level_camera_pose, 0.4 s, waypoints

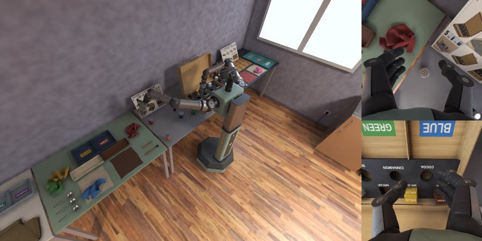R 281 1458 1746, 0 100 0, -68 0 -74, 62, tips 0 -41 145, 23 39 147, 0 39 147, -23 39 147. L -454 1356 1332, -45 88 14, 29 0 96, 74, tips 0 47 145, 23 -45 146, 0 -45 146, -23 -45 146. Base. Camera 1618, -1 76 65, 100 1 0
R570865686500600500432500426062t500500500i500500500m500500500r500500500 L387839583455588514529500596074t500500500i500500500m500500500r500500500 B500500500

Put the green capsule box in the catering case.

R559865665500600500407500464065t500498500i500503500m500502500r500502500 L387839583455588514529500596075
